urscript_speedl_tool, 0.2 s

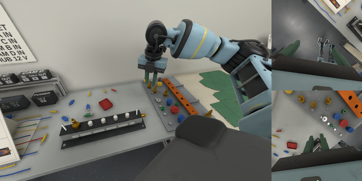R 68 289 404, 0 100 0, 92 0 -40, 22. L -399 149 -60, 0 100 0, 77 0 64, 110. Base. Head -40 40. Camera 440, 0 64 77, 100 0 0

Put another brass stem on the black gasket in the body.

speedl(in_tool([0.186, 0.133, 0.019, 0.01, -0.01, 0.02]), a=5) # right
rq_move(203) # right
speedl(in_tool([0.000, 0.000, 0.000, 0.00, 0.00, 0.00]), a=5) # left
rq_move(0) # left
set_base([0.000, 0.000, 0.00])
set_head([0.00, 0.00])
